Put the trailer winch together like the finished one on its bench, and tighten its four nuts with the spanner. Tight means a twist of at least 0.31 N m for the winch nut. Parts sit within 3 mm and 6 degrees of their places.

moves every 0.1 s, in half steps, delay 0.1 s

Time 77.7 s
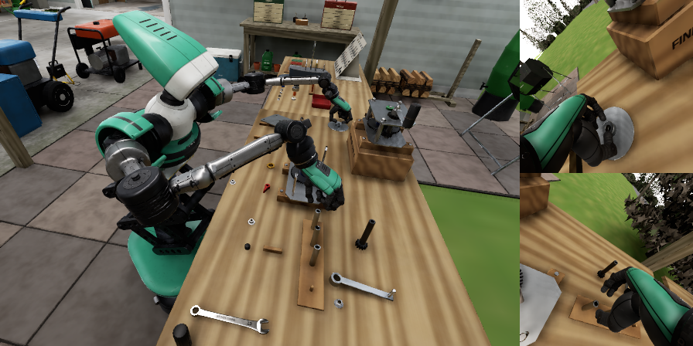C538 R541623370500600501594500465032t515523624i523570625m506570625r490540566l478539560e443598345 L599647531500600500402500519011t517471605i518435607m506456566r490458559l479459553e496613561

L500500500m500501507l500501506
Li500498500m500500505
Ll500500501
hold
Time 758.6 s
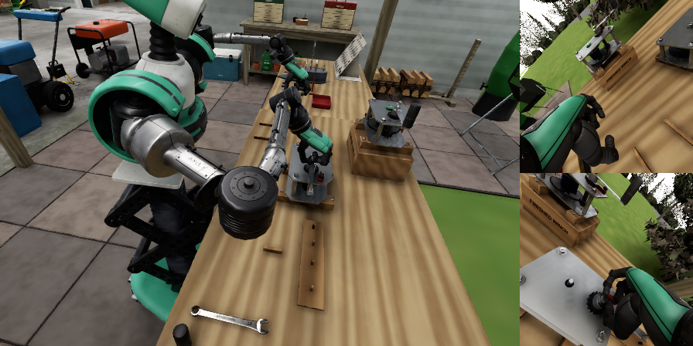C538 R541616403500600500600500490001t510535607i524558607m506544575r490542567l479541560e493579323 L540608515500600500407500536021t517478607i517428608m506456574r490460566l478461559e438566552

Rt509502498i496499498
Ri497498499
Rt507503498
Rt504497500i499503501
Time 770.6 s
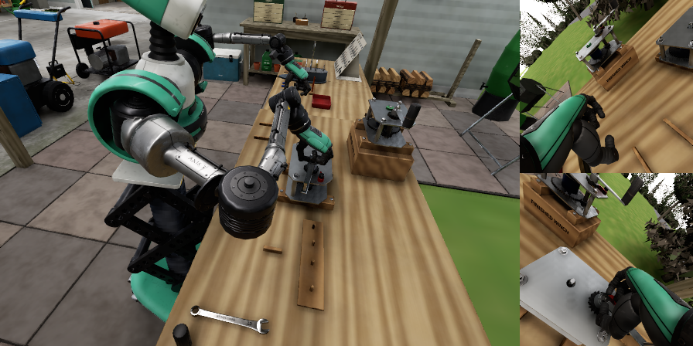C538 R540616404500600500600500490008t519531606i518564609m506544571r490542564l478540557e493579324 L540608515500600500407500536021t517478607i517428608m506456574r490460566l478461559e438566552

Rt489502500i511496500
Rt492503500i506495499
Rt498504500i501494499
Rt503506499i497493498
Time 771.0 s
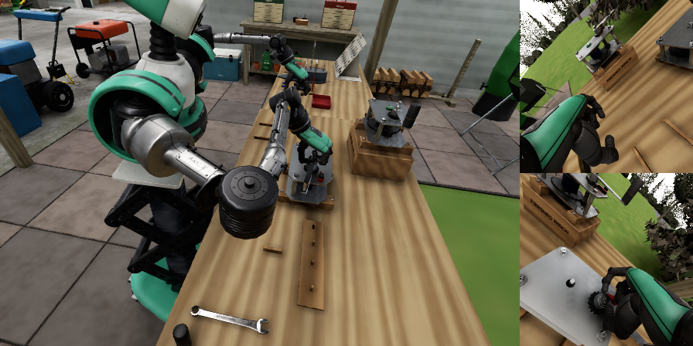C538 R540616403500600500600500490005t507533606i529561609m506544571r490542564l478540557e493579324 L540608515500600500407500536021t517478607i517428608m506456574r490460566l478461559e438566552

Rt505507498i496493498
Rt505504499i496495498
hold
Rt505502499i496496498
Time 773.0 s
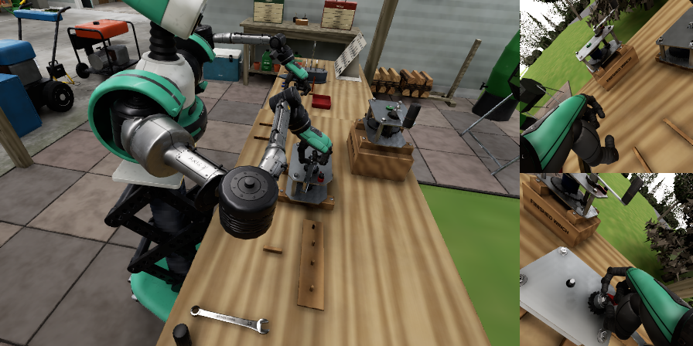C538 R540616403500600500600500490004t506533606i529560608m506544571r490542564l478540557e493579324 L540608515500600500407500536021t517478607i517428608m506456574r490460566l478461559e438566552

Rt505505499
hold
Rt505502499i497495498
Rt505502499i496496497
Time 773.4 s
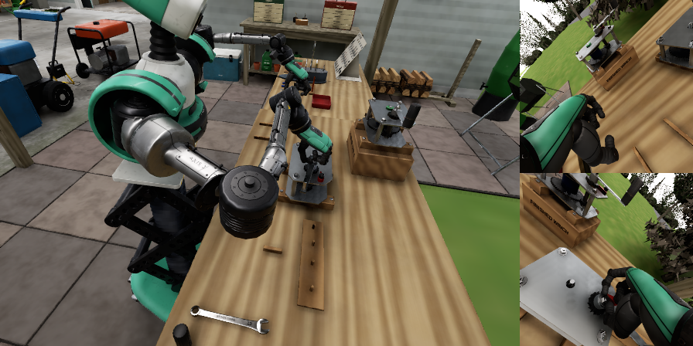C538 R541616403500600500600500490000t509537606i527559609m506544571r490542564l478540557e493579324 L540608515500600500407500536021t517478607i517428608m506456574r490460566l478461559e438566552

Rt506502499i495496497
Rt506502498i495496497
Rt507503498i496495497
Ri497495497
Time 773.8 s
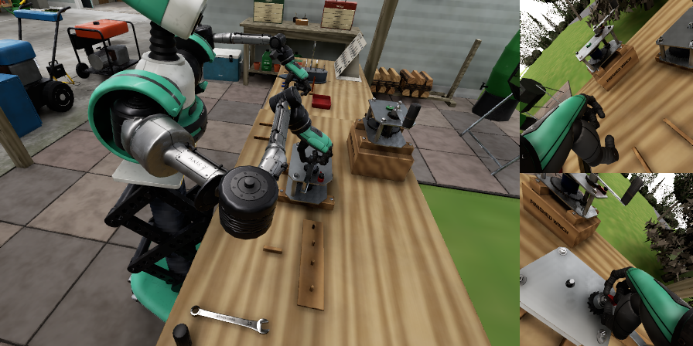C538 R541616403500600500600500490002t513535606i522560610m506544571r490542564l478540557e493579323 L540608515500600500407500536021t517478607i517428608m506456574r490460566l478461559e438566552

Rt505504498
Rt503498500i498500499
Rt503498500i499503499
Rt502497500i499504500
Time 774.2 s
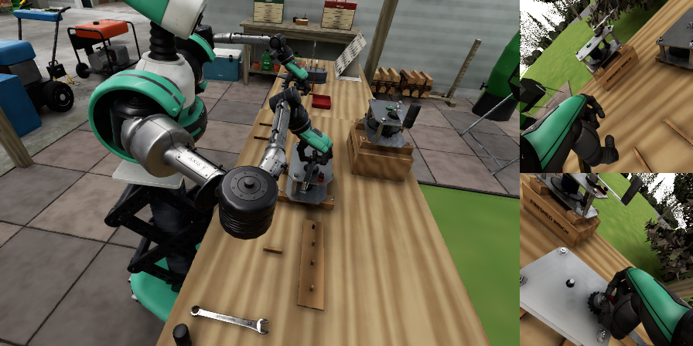C538 R541616403500600500600500490004t517534606i518561609m506544571r490542564l478540557e493579323 L540608515500600500407500536021t517478607i517428608m506456574r490460566l478461559e438566552

Rt499498500i501504500
Rt494499500i506501500
Rt489501500i509498500
Rt489502500i510496500
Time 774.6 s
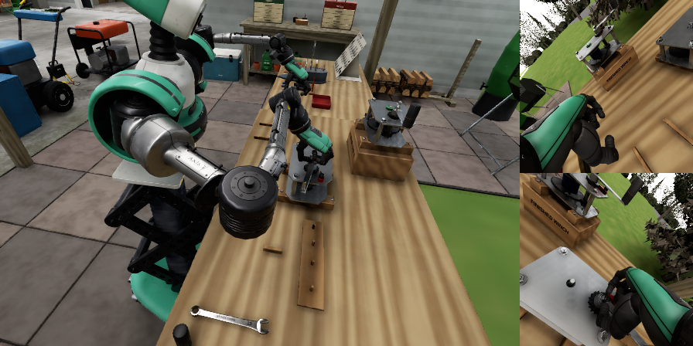C538 R540616403500600500600500490009t517531606i520565609m506544571r490542564l478540557e493579324 L540608515500600500407500536021t517478607i517428608m506456574r490460566l478461559e438566552

Rt493503500i506495500
Rt499505500i500494499
Rt503507499i496493498
Rt505507499i496494498
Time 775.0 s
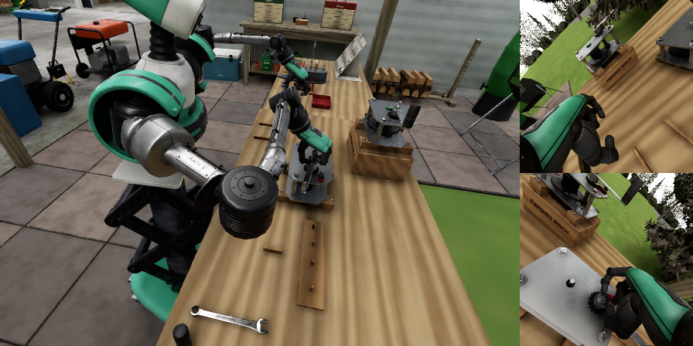C538 R540616403500600500600500490002t506534606i529559608m506544571r490542564l478540557e493579324 L540608515500600500407500536021t517478607i517428608m506456574r490460566l478461559e438566552

Rt504503499
Rt505502499i497496498
Ri495496497
Rt506502498
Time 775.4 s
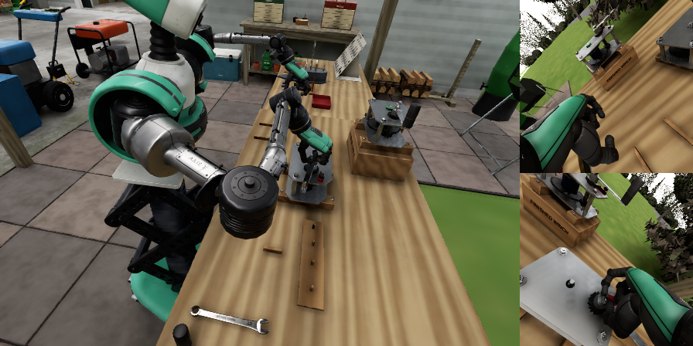C538 R541616403500600500600500490000t509537606i527558609m506544571r490542564l478540557e493579324 L540608515500600500407500536021t517478607i517428608m506456574r490460566l478461559e438566552

Rt506502498i495496497
Rt507502498i496496497
Rt508503498i496496497
hold
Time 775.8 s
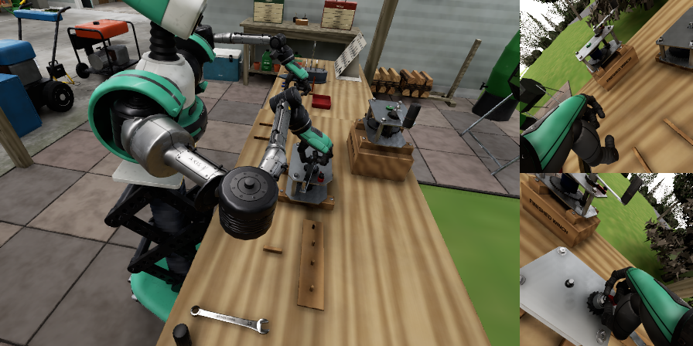C538 R541616403500600500600500490002t513535606i520560609m506544571r490542564l478540557e493579323 L540608515500600500407499536021t517478607i517428608m506456574r490460566l478461559e438566552

Rt506503498i499495498
Rt504498500i499502500
Rt504496500i499505500
Rt502496500i500505500
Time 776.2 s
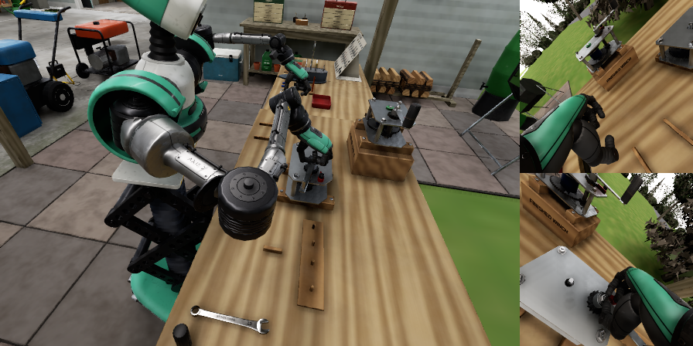C538 R540616403500600500600500490003t517534606i518560609m506544571r490542564l478540557e493579323 L540608515500600500407500536021t517478607i517428608m506456574r490460566l478461559e438566552

Rt497498500i504503500
Rt491500500i509499500
Rt488502500i510496500
Rt491503500i508495499
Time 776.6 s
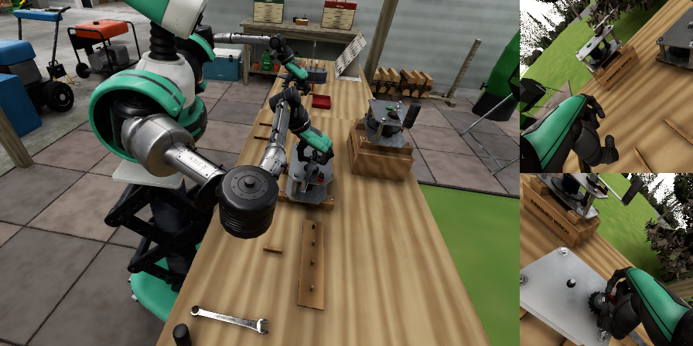C538 R540616404500600500600500490009t515531606i522565609m506544571r490542564l478540557e493579324 L540608515500600500407500536021t517478607i517428608m506456574r490460566l478461559e438566552

R500500500t497504500i502495499
Rt502506499i497494498
Rt504507498i495493498
Rt505505499
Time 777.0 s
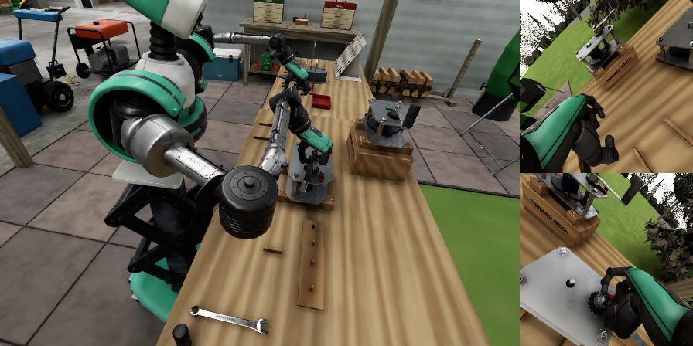C538 R541616404500600500600500490000t508536605i528558608m506544571r490542564l478540557e493579324 L540608515500600500407500536021t517478607i517428608m506456574r490460566l478461559e438566552

hold
Rt505503499i497496498
Rt505502498i495496497
Rt506502498i495496497
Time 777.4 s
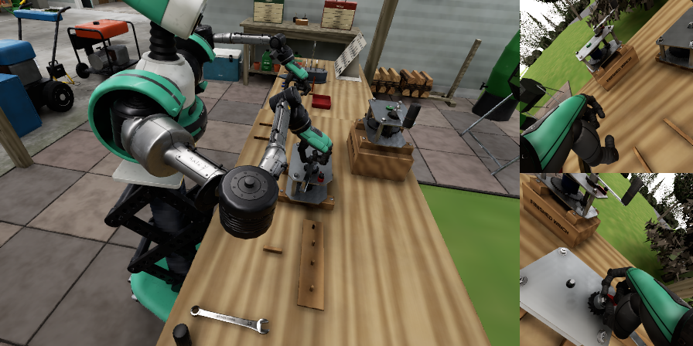C538 R541616404500600500600500490000t510536606i527559609m506544571r490542564l478540557e493579324 L540608515500600500407500536021t517478607i517428608m506456574r490460566l478461559e438566552

Rt507502498i495496497
Rt507503498i496495497
Rt507503498
Ri499495498
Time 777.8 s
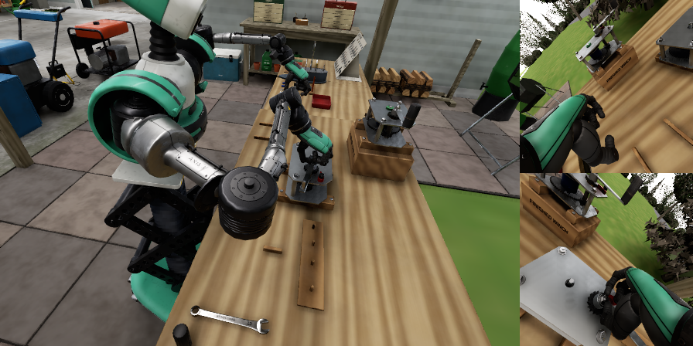C538 R541616403500600500600500490002t514535606i520560609m506544571r490542564l478540557e493579323 L540608515500600500407500536021t517478607i517428608m506456574r490460566l478461559e438566552

Rt503498500i499501500
Rt503497500i499504500
Rt502497500i499505500
Rt499498500i502504500
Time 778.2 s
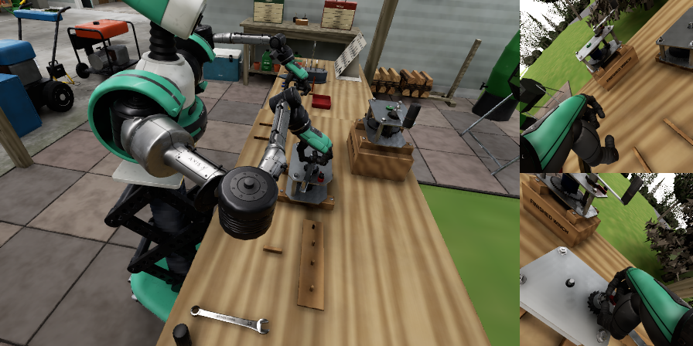C538 R540616403500600500600500490005t518532606i518562609m506544571r490542564l478540557e493579323 L540608515500600500407500536021t517478607i517428608m506456574r490460566l478461559e438566552

Rt493500500i506501500
Rt489501500i510497500
Rt489502500i510495500
Rt494503500i505495500
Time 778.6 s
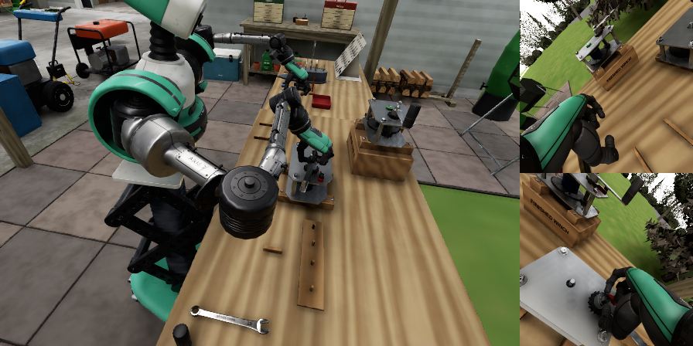C538 R541616403500600500600500490008t512531606i524564609m506544571r490542564l478540557e493579324 L540608515500600500407500536021t517478607i517428608m506456574r490460566l478461559e438566552

Rt500505499i499494498
Rt504507499i495493498
Rt505506499i495493498
Rt504504499i496495498
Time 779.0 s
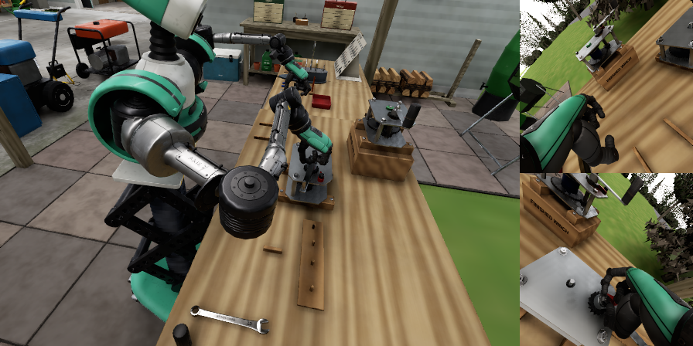C538 R541616404500600500600500490000t508537606i527558608m506544571r490542564l478540557e493579324 L540608515500600500407500536021t517478607i517428608m506456574r490460566l478461559e438566552

Rt505503499
Rt505502498i496496497
Rt506502498i495496497
Rt507502498i495496497
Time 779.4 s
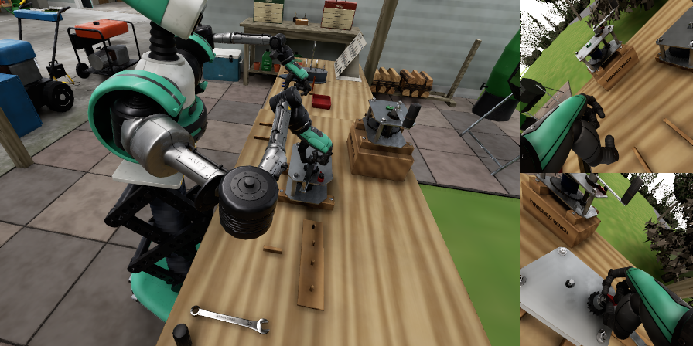C538 R541616403500600500600500490000t509536606i526559609m506544571r490542564l478540557e493579323 L540608515500600500407499536021t517478607i517428608m506456574r490460566l478461559e438566552

Rt508502498i496496497
Rt508503498i497495497
hold
hold
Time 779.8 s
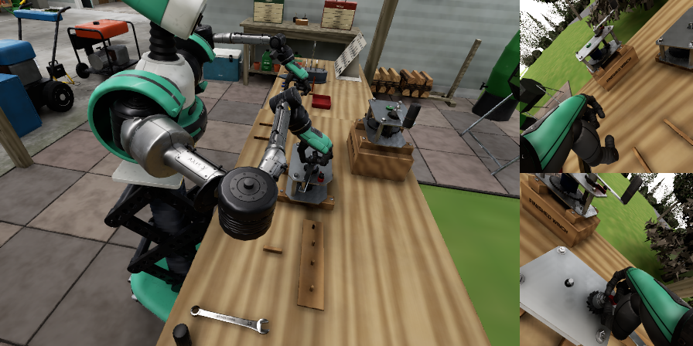C538 R541616403500600500600500490002t513535606i519560609m506544571r490542564l478540557e493579323 L540608515500600500407500536021t517478607i517428608m506456574r490460566l478461559e438566552

Rt505501499i500498499
Rt506498500i500503500
Rt505496500i499505500
hold
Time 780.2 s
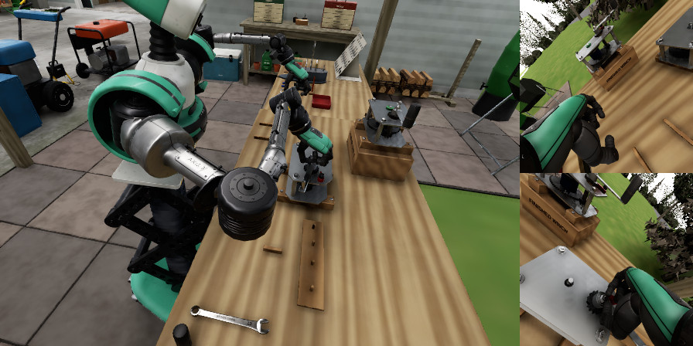C538 R540616403500600500600500490003t516534606i518561608m506544571r490542564l478540557e493579323 L540608515500600501407500536021t517478607i517428608m506456574r490460566l478461559e438566552

hold
Ri501501500
Rt499499500
Rt500499500i499500500
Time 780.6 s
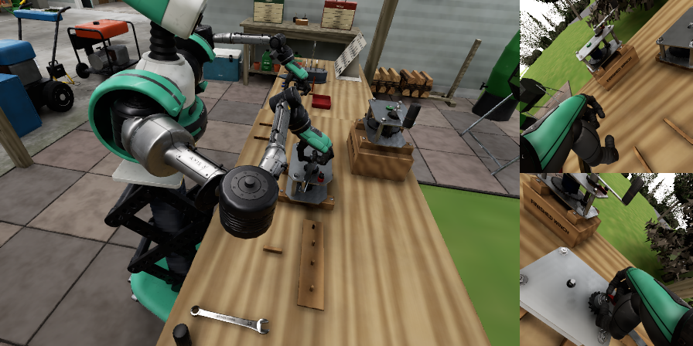C538 R541616404500600500600500490009t519531605i518565609m506544571r490542564l478540557e493579324 L540608515500600500407500536021t517478607i517428608m506456574r490460566l478461559e438566552

Rt499498501i499500500m500500502r500499501l500500501
Rt499498501i499501499m500499503r500498503l501499503
Rt499500500i500498499r500499502
Rt500505500i501494499
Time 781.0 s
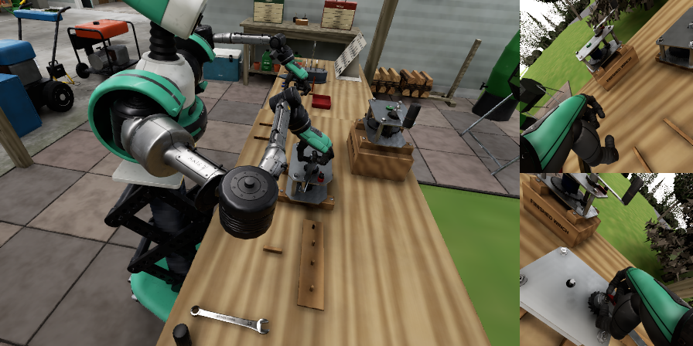C538 R541616403500600500600500490011t518529606i517565608m506543574r490540566l479540559e493579324 L540608515500600500407500536021t517478607i517428608m506456574r490460566l478461559e438566552

Rt500505500i501495500
Ri501495500
Rt500499500i500499500
Rt501510494i502488493m500500498r500500499l500500498
Rt503522486i505478484m500500497r500500497
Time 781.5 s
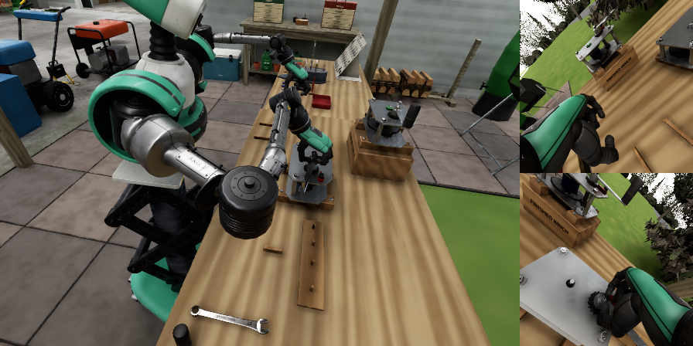C538 R541616403500600500600500490004t518533606i518560608m506543574r490540566l479539559e493579324 L540608515500600500407500536021t517478607i517428608m506456574r490460566l478461559e438566552

Rt504528480i507473477m500500497l500500497
Rm500500497r500500497
Rt504529479i507471476m500500497r500500497l501500498
Rm500500497r500500497l501501498
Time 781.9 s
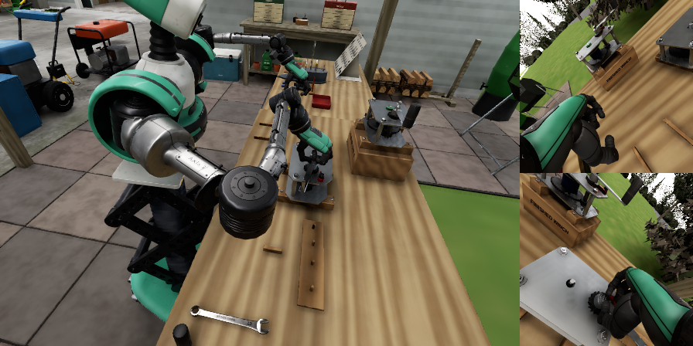C538 R540616403500600500600500490003t518534606i518561608m507543570r490540562l479539557e493579324 L540608515500600500407500536021t517478607i517428608m506456574r490460566l478461559e438566552

Rm500500497r500500497l500501498
hold
Rm500500497r500501497l500500498
hold
Rm500501498l500501498
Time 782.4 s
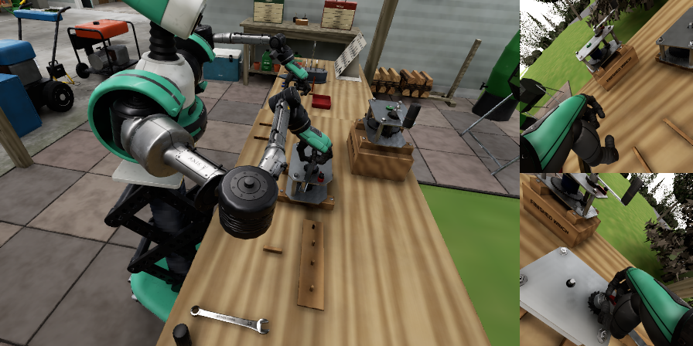C538 R540616403500600500600500490002t518535606i518561609m507543565r491541558l479540553e493579324 L540608515500600500407500536021t517478607i517428608m506456574r490460566l478461559e438566552

Rm500501498r499501499l500501498
hold
hold
Rm500501499r500501499
hold
hold
hold
hold
hold
R500500500
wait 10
R500500500500504500500
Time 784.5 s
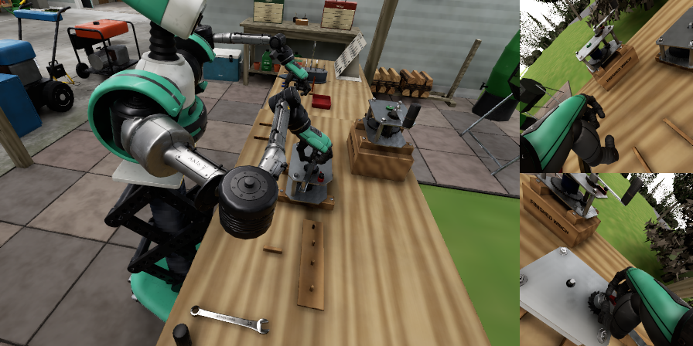C538 R540616403500600500600500490003t518535606i518561609m507545562r490542556l478541551e493579324 L540608515500600500407500536021t517478607i517428608m506456574r490460566l478461559e438566552

R500500500500506500500
R500500500500508502500
R500500500500508502500
R500500500500508500500
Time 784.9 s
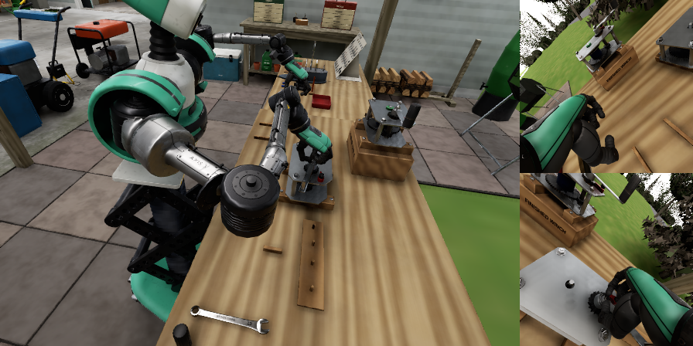C538 R540616404500600500599500486003t517535606i518561609m507545562r490542556l478541551e494579324 L540608515500600500407500536021t517478607i517428608m506456574r490460566l478461559e438566552

R500500500500508500500
R500500498500508500500
R500500498500508502500t505527478i506474480
R500500498500508502500
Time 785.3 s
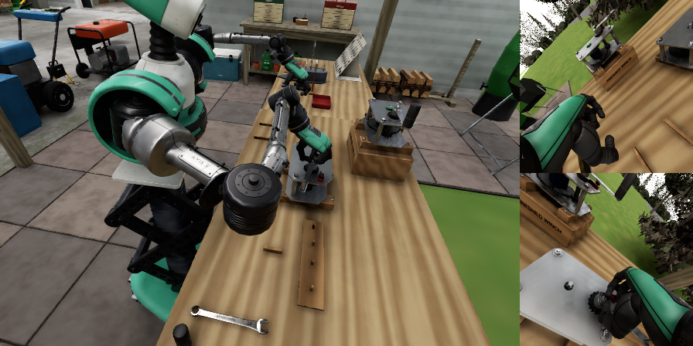C538 R540616404500600500598500480001t517536606i519558607m507545562r490542556l478541551e495579326 L540608515500600500407500536021t517478607i517428608m506456574r490460566l478461559e438566552

R500500500500508500500
R500502498500508500500
R500502498500508500500
R500502498500506500500
